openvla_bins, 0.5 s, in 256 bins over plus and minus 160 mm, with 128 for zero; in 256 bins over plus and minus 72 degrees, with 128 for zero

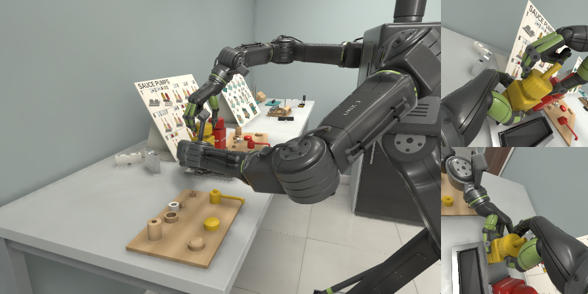R -53 -64 929, 0 95 31, -88 14 -46, 46, tips 15 17 124, 24 79 125, 6 78 125, -10 42 56, -22 42 51. L -57 6 942, 42 5 90, 90 11 -43, 51, tips 15 -14 124, 23 -80 126, 6 -80 126, -10 -43 56, -22 -42 51. Base. Camera 372, 0 -95 -31

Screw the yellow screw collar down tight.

128 128 128 128 161 139 83 128 128 128 128 128 128 128 128 128 128 128 128 128 128 128 128 128 128 128 128 128 97 128 128 128 128 128 128 128 128 128 128 128 128 128 128 128 128 128 128
